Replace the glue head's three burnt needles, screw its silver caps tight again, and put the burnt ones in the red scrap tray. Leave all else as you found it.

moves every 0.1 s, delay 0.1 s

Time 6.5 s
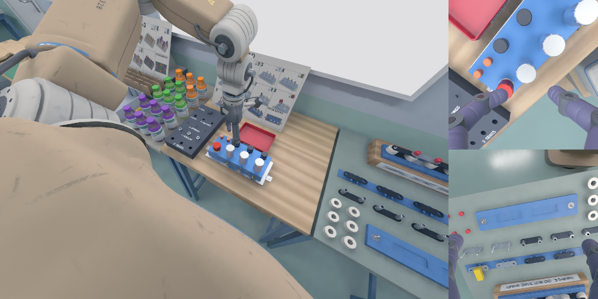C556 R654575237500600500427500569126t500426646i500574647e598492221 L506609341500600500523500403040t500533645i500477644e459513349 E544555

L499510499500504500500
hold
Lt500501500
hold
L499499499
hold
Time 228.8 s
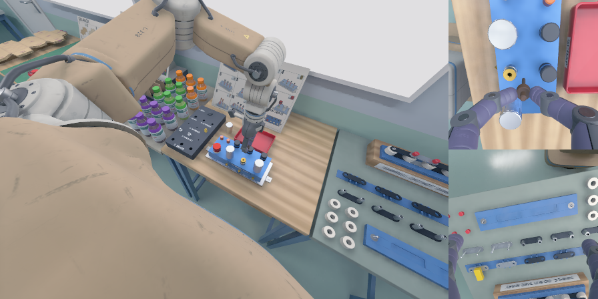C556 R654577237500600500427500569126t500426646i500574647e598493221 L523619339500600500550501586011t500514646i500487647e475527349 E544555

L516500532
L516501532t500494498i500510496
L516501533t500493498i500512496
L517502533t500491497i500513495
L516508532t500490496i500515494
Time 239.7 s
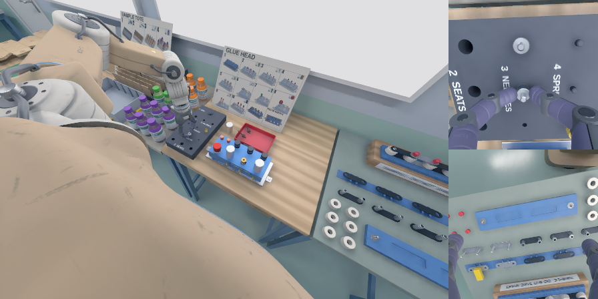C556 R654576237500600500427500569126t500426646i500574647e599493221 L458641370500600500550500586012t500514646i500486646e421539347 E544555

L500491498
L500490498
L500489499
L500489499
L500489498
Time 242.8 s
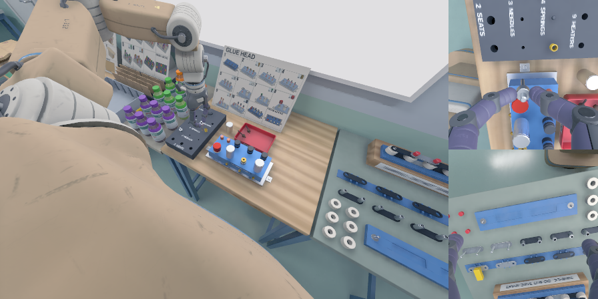C556 R654576237500600500427500569126t500426646i500574647e599493221 L478612358500600500550500586012t500514646i500486646e428525349 E544555

L530498477i500507498
L532497477
L531498478
L530498478t500496498
L530498478
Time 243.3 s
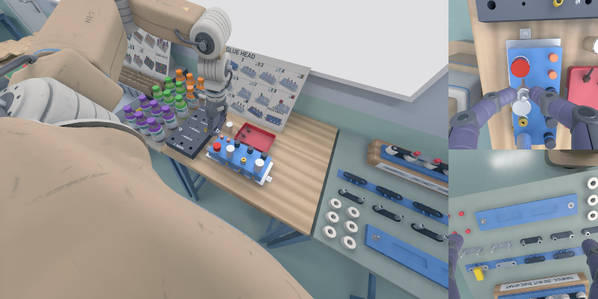C556 R654576237500600500427500569126t500426646i500574647e598492221 L496611346499600500550500586012t500514646i500486647e448521352 E544555

L529499479
L529499479
L527499481e533495495
L527499481e533490493
L525500483t500495498i500507497e532491491
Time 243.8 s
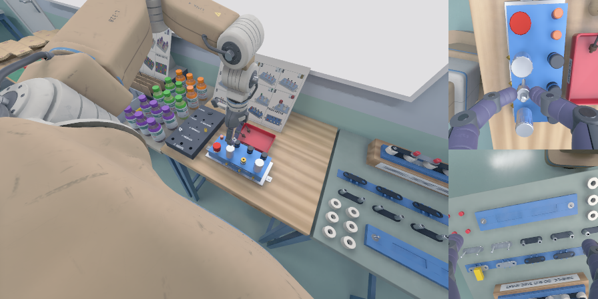C556 R654576237500600500427500569126t500426646i500574647e598492221 L511611337499600500550500586012t500514645i500486647e465519350 E544555

L522504485t500496499e528498492
L516510489
L510515492i500506498
L504518497t500495498
L500519499
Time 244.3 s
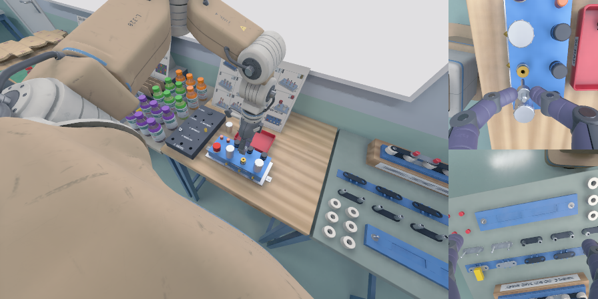C556 R654576237500600500427500569126t500426646i500574647e598492221 L519617332499600500550500586012t500515646i500486646e475522348 E544555

L498517500
L498512499
hold
hold
L499499500
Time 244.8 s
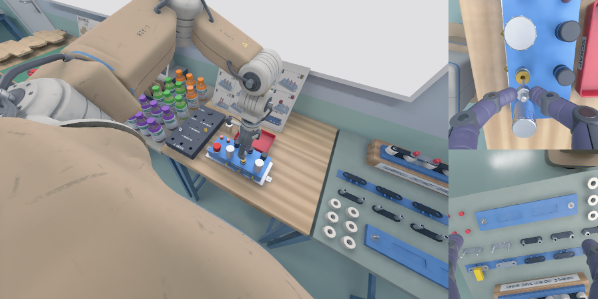C556 R654576237500600500427500569126t500426646i500574647e598492221 L519623332500600500550500586012t500514646i500486646e476526349 E544555

L499499500
hold
L498499500
hold
L497500499
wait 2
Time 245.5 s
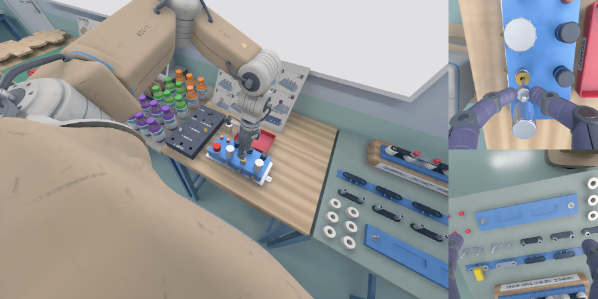C556 R654576237500600500427500569126t500426646i500574647e598492221 L518623332500600500550500586012t500514646i500486646e475526349 E544555

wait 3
L498499500
hold
hold
L499499499
hold
hold
L499499499
hold
L499501498
L499502498
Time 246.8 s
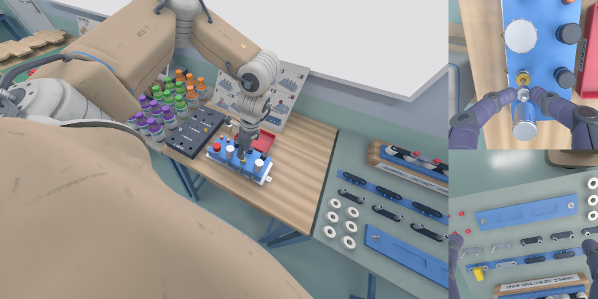C556 R654576237500600500427500569126t500426646i500574647e598492221 L518624332500600500550500586012t500514646i500486646e475526349 E544555

L499502499
L499502499
L499501499
hold
hold
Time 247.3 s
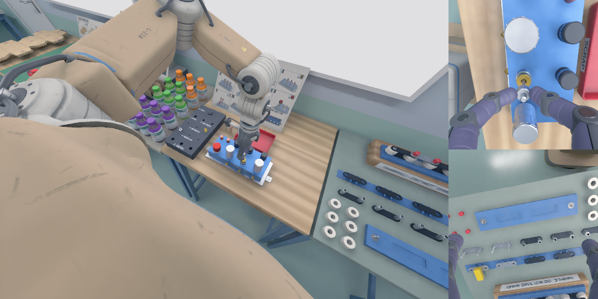C556 R654576237500600500427500569126t500426646i500574647e598492221 L518625332500600500550500586012t500514646i500486646e476527349 E544555

L499501499
L499503499
L499505500
L499506500
L499506500
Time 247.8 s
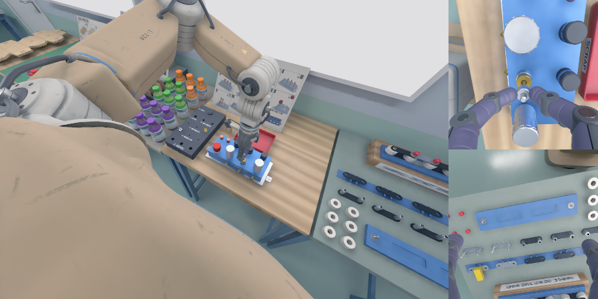C556 R654576237500600500427500569126t500426646i500574647e598492221 L518627332500600500550500586012t500514645i500486646e476529349 E544555

L499507499
L499507499
L499507499
L499505499
L499504499
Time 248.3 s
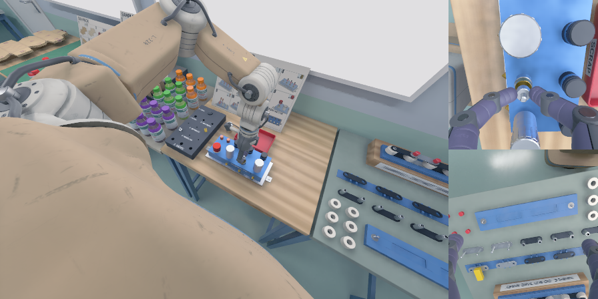C556 R654576237500600500427500569126t500426646i500574647e598492221 L518631332500600500550500586012t500514645i500486646e477531349 E544555

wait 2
Li500507497
hold
Lt500497499i500505498
Lt500499500i500502500
Lt500501500i500499500
Lt500503500i500497500
Lt500505500i500495500
Lt500507500i500493500
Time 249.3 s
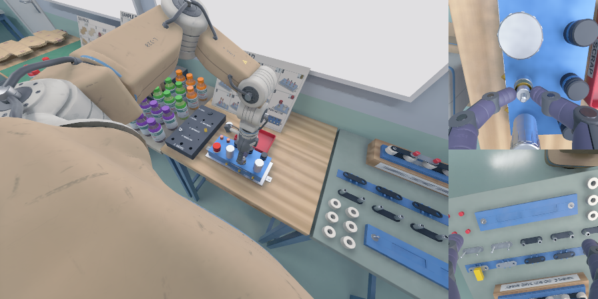C556 R654576237500600500427500569126t500426646i500574647e598492221 L518632332500600500550500586016t500517646i500484646e477532349 E544555

Lt500504500i500495500
hold
hold
hold
L499498499
L499496499
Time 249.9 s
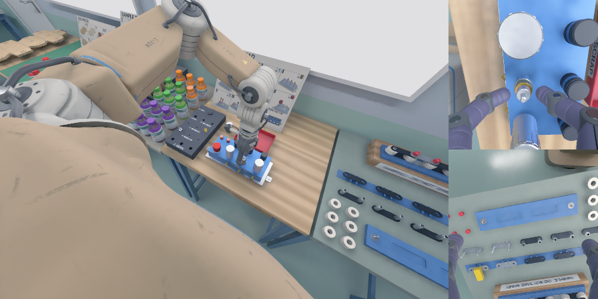C556 R654576237500600500427500569126t500426646i500574647e598492221 L518632332500600500550500586027t500522646i500478646e477532349 E544555

L499493499
L499489500
L499487500
L499490499
hold
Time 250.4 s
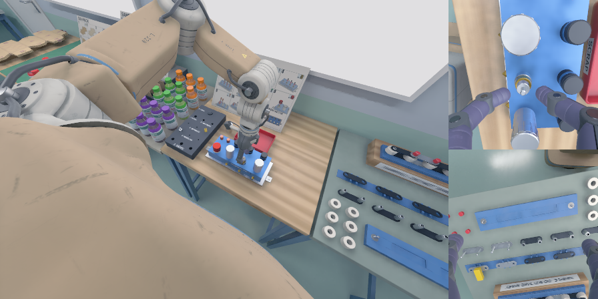C556 R654576237500600500427500569126t500426646i500574647e598492221 L518628332500600500550500586027t500522646i500478646e476530349 E544555

hold
hold
L499491500
L499482500
L498476502
L495476505
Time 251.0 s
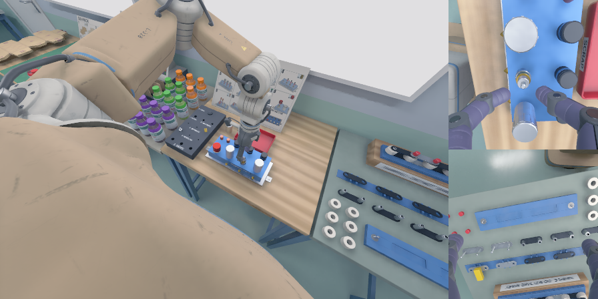C556 R654576237500600500427500569126t500426646i500574647e598492221 L518623332500600500550500586027t500522646i500478646e475527349 E544555

L489481511
L482488517
L478494522
L476497524
L474499527
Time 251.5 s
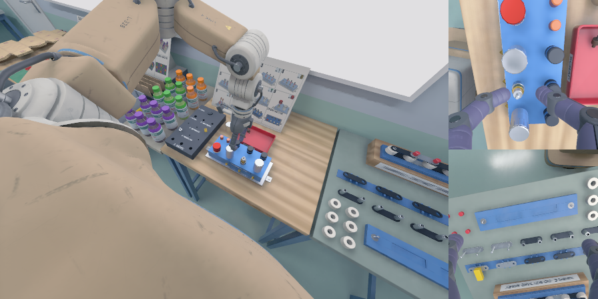C556 R654576237500600500427500569126t500426646i500574647e598492221 L510617341500600500550500586027t500522646i500478646e463523351 E544555

L473500528
L472499529
L471498529
L470498530
L469499530e475500499
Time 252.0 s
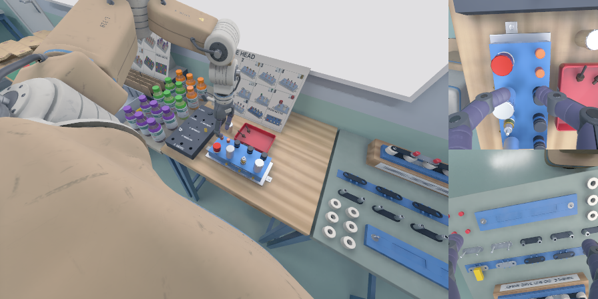C556 R654576237500600500427500569126t500426646i500574647e598492221 L497617355500600499550500586027t500522646i500478646e450524353 E544555

L471499530e479499499
L472499530
L472501529
L474506527
L479514522
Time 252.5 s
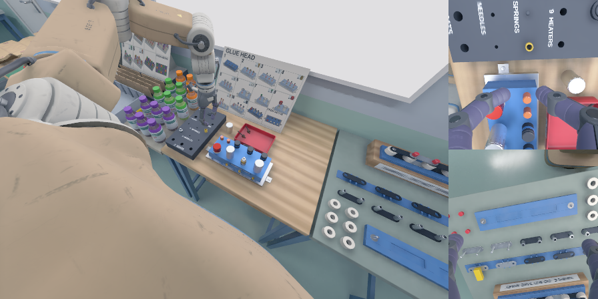C556 R654577237500600500427500569126t500426646i500574647e599493221 L483619370500600499550501586027t500522646i500478646e438525352 E544555

L485522515e498516502
L491526508
L495527502
L498526499
L499525498
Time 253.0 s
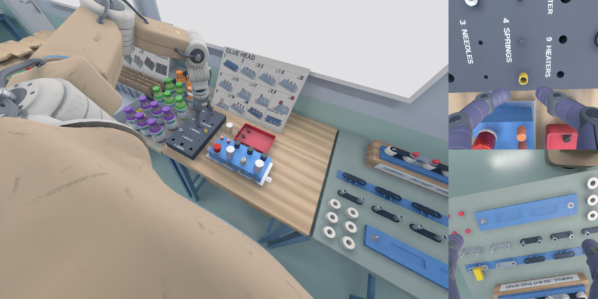C556 R654577237500600500427500569126t500426646i500574647e599493221 L477631376500600499550501586027t500522646i500478646e437532352 E544555

L500521498e505518501
L500518498e505516501
L500510498
hold
hold
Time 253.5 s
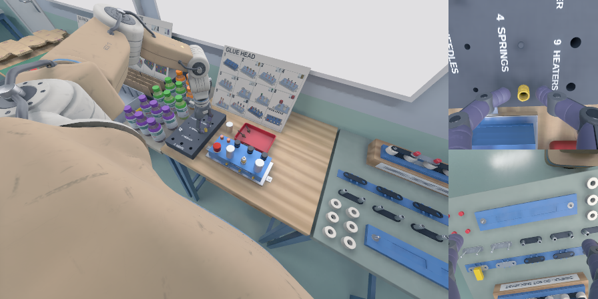C556 R654576237500600500427500569126t500426646i500574647e598492221 L477640376500600500550500586027t500522646i500478646e439538353 E544555

hold
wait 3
L501498498
hold
hold
hold
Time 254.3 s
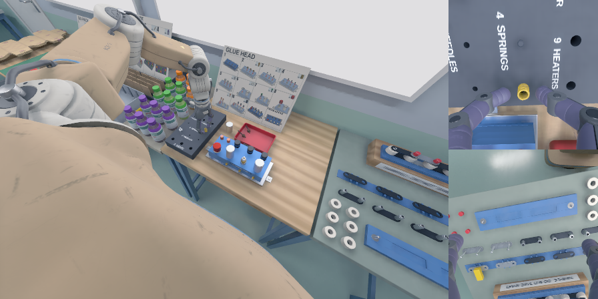C556 R654576237500600500427500569126t500426646i500574647e598492221 L477640376500600500550500586027t500522646i500478646e439538353 E544555

L499499499t500496500i500505500
L499500499
Lt500496500i500505500
L500499498t500496500i500505500
Lt500496500i500505500
Lt500496500i500505500
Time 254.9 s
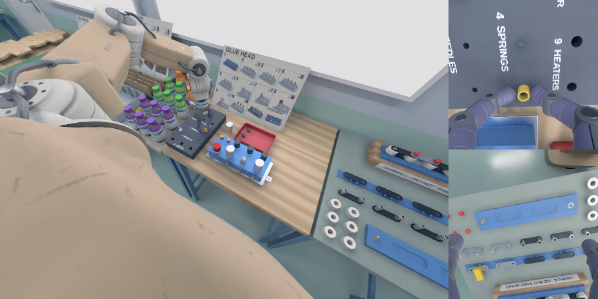C556 R654576237500600500427500569126t500426646i500574647e598492221 L477640376500600500550500586015t500516646i500485647e439538353 E544555

Lt500496500i500505500
Lt500499500i500502499
Lt500497498i500507497
Lt500494497i500510495
Li500509496
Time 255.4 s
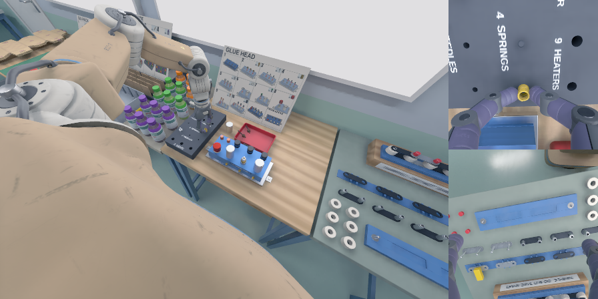C556 R654576237500600500427500569126t500426646i500574647e598492221 L477640376500600500550500586009t500514646i500488646e439538353 E544555

Lt500494498
Li500508497
L500497499
L500495498
L500493498
L499492498
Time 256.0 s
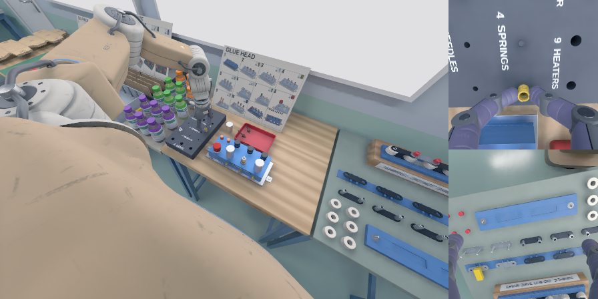C556 R654576237500600500427500569126t500426646i500574647e598492221 L477639376500600500550500586008t500513645i500488646e439538353 E544555

L499492498
L500491498
L500487499
L500482499
L500478499
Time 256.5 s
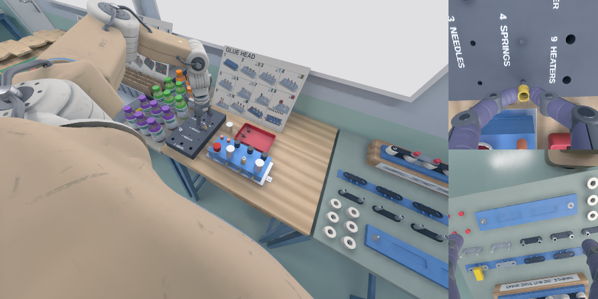C556 R654576237500600500427500569126t500426646i500574647e598492221 L477635376500600500550500586008t500513645i500488646e437536352 E544555

L500475498
L501472496
L504471493
L509472488
L515475483
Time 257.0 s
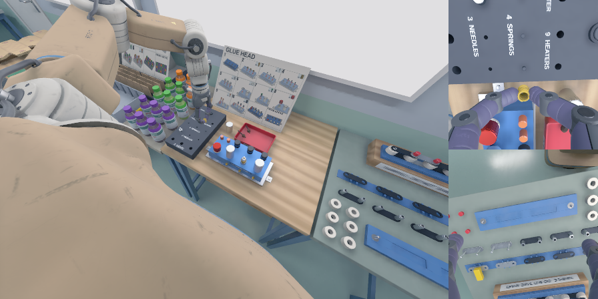C556 R654576237500600500427500569126t500426646i500574647e598492221 L478622375500600500550500586008t500513645i500488646e435531352 E544555

L520482478
L523489474
L525495471e521493503
L525498471e524489502
L526499470e527490501
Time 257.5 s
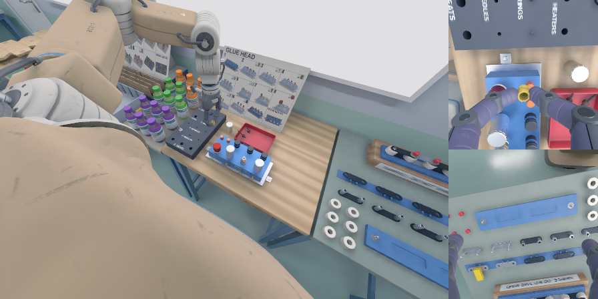C556 R654577237500600500427500569126t500426646i500574647e598493221 L489616363500600500550500586008t500513645i500488646e440528352 E544555

L525500470
L526499470
L526499470
L525499471
L524500471
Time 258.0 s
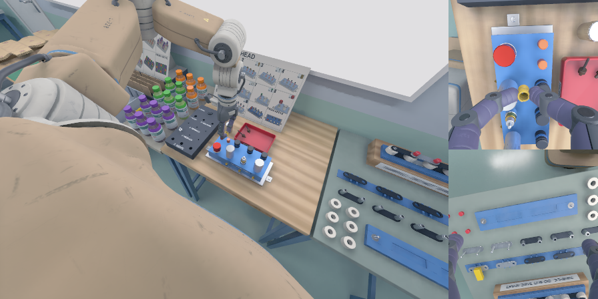C556 R654576237500600500427500569126t500426646i500574647e598492221 L503616349500600500550500586008t500513645i500488646e453524353 E544555

L524499472
L522499474
L521500475
L518502477
L514507482
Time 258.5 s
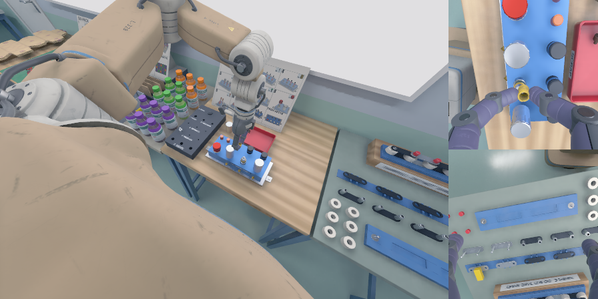C556 R654576237500600500427500569126t500426646i500574647e598492221 L515617336500600500550500586008t500513645i500488646e468525351 E544555

L509513488e517507496
L505517494
L501517498
L499511499
hold
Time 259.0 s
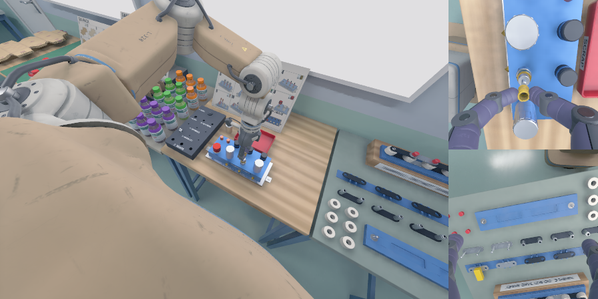C556 R654577237500600500427500569126t500426646i500574647e598493222 L518625332499600500550500586008t500513645i500488646e475530349 E544555

hold
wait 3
L498499500
hold
hold
hold
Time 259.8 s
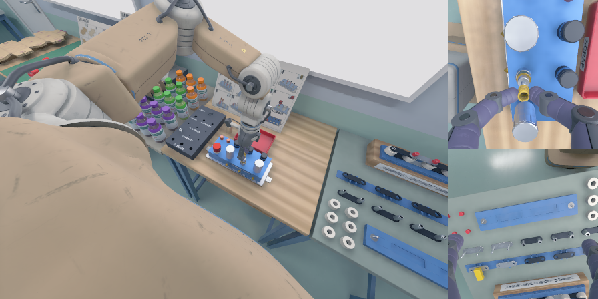C556 R654577237500600500427500569126t500426646i500574647e598493221 L518625332500600500550500586008t500513645i500488646e475530349 E544555

L499501499
L498502499
L498504499
L499504499
L500505499
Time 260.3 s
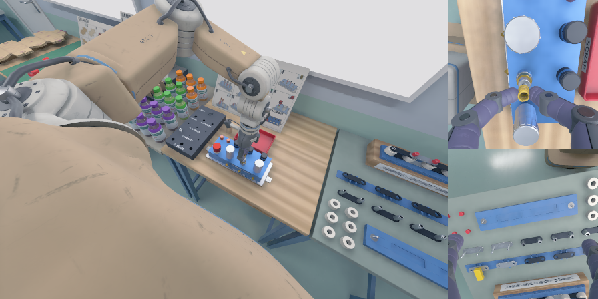C556 R654577237500600500427500569126t500426646i500574647e598493222 L518627332500600500550500586008t500513645i500488646e475531350 E544555

L500505500
L499504500
L498503499
L498502499
hold
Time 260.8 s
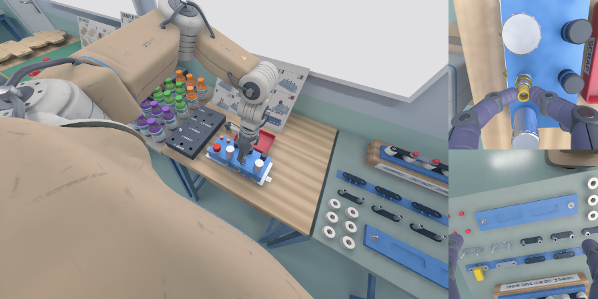C556 R654577237500600500427500569126t500426646i500574647e598493221 L518630332500600500550500586008t500513645i500488646e475533349 E544555

Lt500493498i500507498
hold
Lt500495498i500506498
Lt500499499i500502499
L499499499t500502500i500499500
Lt500504500i500497500
Lt500505500i500496500
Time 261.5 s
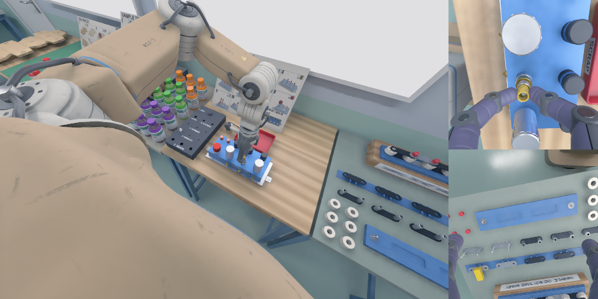C556 R654577237500600500427500569126t500426646i500574647e598493222 L518630332500600500550500586011t500514646i500487646e476533349 E544555

Lt500517500i500483500
Lt500515500
Lt500510500
hold
hold
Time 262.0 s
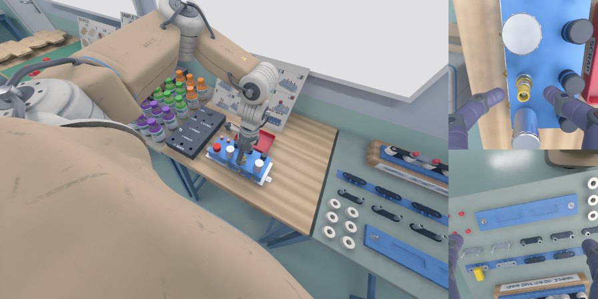C556 R654577237500600500427500569126t500426646i500574647e598493221 L518630332500600500550500586044t500531646i500470646e476533349 E544555

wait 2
L498498500
L499495500
L499492499
L499489499
L499488499
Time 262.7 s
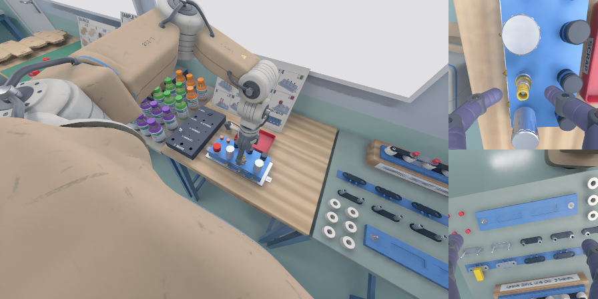C556 R654577237500600500427500569126t500426646i500574647e598493221 L518628332500600500550500586045t500531646i500469646e475533349 E544555

L499491499
hold
hold
hold
L499495500
L498491500
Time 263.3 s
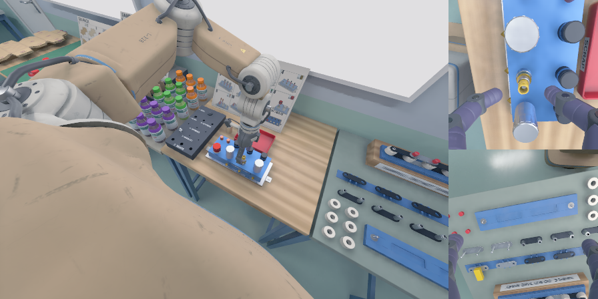C556 R654577237500600500427500569126t500426646i500574647e598493221 L518625332500600500550500586045t500531646i500469646e475530350 E544555

L498488500
L498487501500499500500
L498487503500492500500
L498488506500485500500
L497490509500481500500e495492500
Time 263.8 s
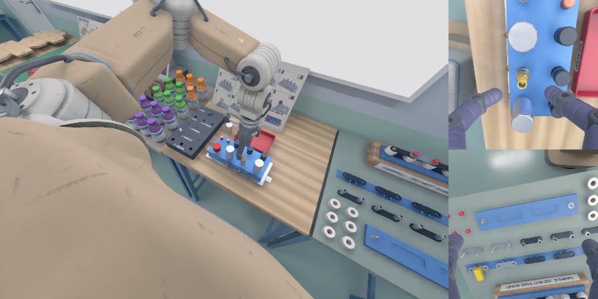C556 R654577237500600500427500569126t500426646i500574647e598493222 L518620333500600500544500590045t500531646i500469646e473528350 E544555

L496492511500480500500e496488499
L496495513500480500500e495491500
L496496515500480500500
L495499516500480500500
L495499517500480500500
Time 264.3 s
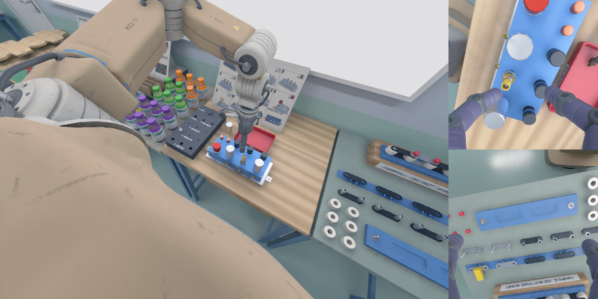C556 R654576237500600500427500569126t500426646i500574647e598492221 L516617340500600500510500599046t500531646i500469646e470523350 E544555

L495499518501480500500
L495498518501480500500
L495498518500481500500
L494498518500481500500
L494499519500480500500
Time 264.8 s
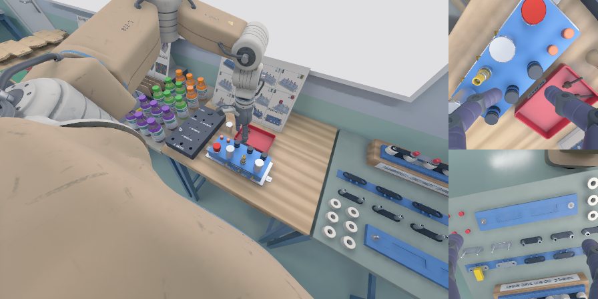C556 R654576237500600500427500569126t500426646i500574647e598492221 L514616349500600500475500597046t500531646i500469646e466525351 E544555

L494499520501480500500
L494499521501480500500
L494499521501481500500
L494499521500480500500
L494499520500480500500
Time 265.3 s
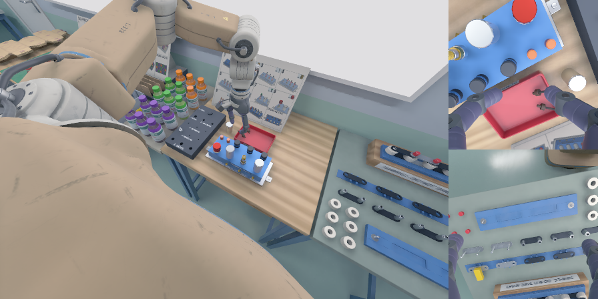C556 R654576237500600500427500569126t500426646i500574647e598492221 L511617360500600500443500582046t500531646i500469646e463526352 E544555

L494499520500480500500
L494499520501480500500e502500500
L494499520501480500500
L495499520501480499500
L494500520501480500500
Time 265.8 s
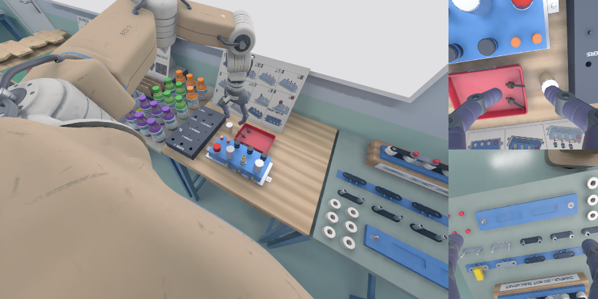C556 R654577237500600500427500569126t500426646i500574647e598493221 L509617371500600500418500557046t500531646i500469646e462528352 E544555

L494500520501480500500
L494502518500480500500
L494506517500481500500
L494510516501480500500
L496512514501480500500
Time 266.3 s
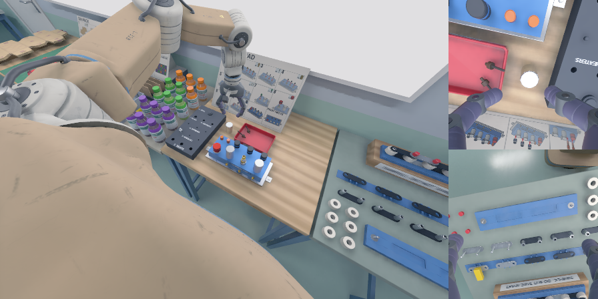C556 R654577237500600500427500569126t500426646i500574647e598493221 L506620382500600500402500522046t500531646i500469646e465532352 E544555

L497514510501480500500
L498515506501480500500
L498515503501481500500
L499515501500481500500
L500515499500480500500
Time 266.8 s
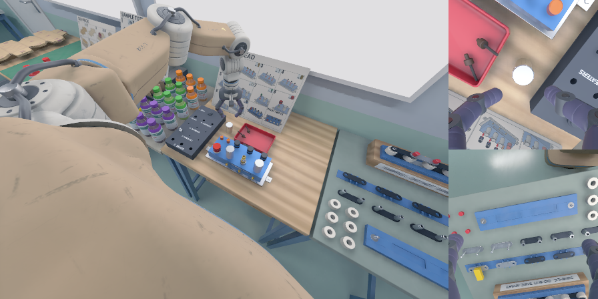C556 R654577237500600500427500569126t500426646i500574647e598493221 L505629386500600500401500486046t500531646i500469646e468539351 E544555

L500515497501480500500
L499515497501480500500
L499514498500480499500
L499512498500480499500
L498511498501480500500
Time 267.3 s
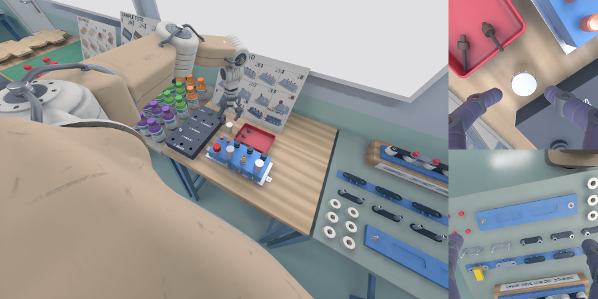C556 R654577237500600500427500569126t500426646i500574647e598493221 L505636386500600500410500455046t500531646i500469646e470544351 E544555

L498511498501480500500
L498510498500482500500
L500509498500488500500
L500508498
hold
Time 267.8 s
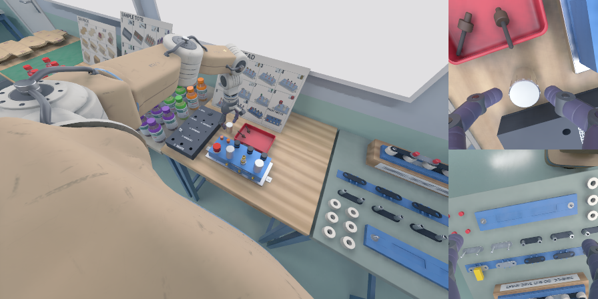C556 R654577237500600500427500569126t500426646i500574647e598493221 L505642386500600500427499432046t500531646i500469646e472550349 E544555

hold
L498498498
hold
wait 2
L498498496
hold
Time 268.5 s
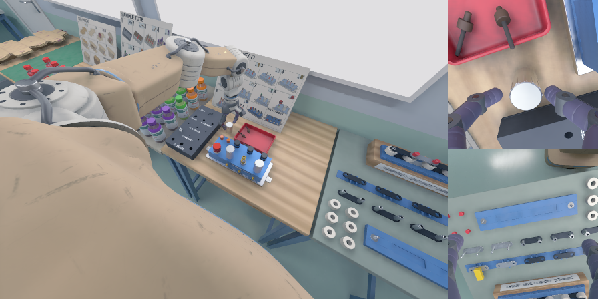C556 R654577237500600500427500569126t500426646i500574647e598493221 L505643386500600500426500432046t500531646i500469646e473550349 E544555

L498498496
hold
hold
hold
Lt500496500i500505500
hold
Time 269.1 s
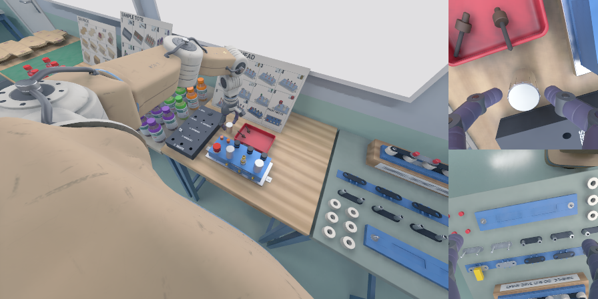C556 R654577237500600500427500569126t500426646i500574647e598493221 L505643386500600500426500432045t500531646i500469646e472550349 E544555

Lt500496500i500505500
Lt500496500i500505500
Lt500496500i500505500
Lt500496500i500505500
Lt500501500i500505500
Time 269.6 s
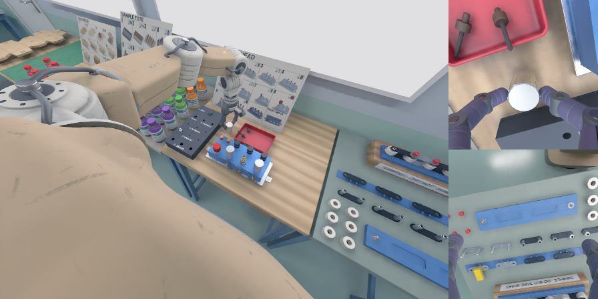C556 R654577237500600500427500569126t500426646i500574647e598493221 L505643386500600500426500432031t500525646i500477647e472550349 E544555

Lt500493498i500510497
Lt500478492i500530486
Lt500466483i500544472
Lt500464480i500547467
Lt500464480i500548467
